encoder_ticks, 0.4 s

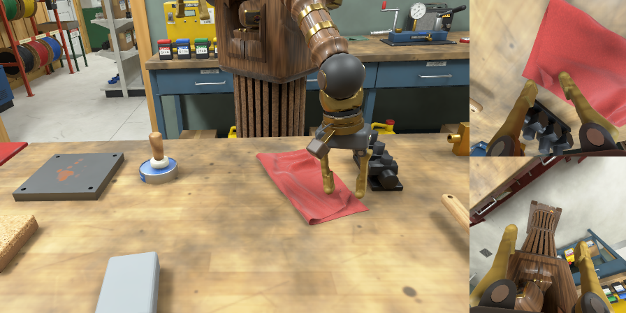R joints 131 10 76 100 128 79 -99, 364 20 296, 0 0 -100, 0 -100 0, 100. L joints 105 17 -43 65 42 -49 -41, 466 593 26, -5 13 -99, 30 -95 -13, 40. Torso joints 475. Camera 967 849 382, -59 -66 -47, -73 68 -4
3535,2164,2909,3183,3506,2952,919,100,3239,2242,1554,2789,2528,1491,1585,40,475

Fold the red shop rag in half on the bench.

3535,2164,2909,3183,3506,2952,919,100,3231,2260,1558,2774,2528,1495,1577,20,475
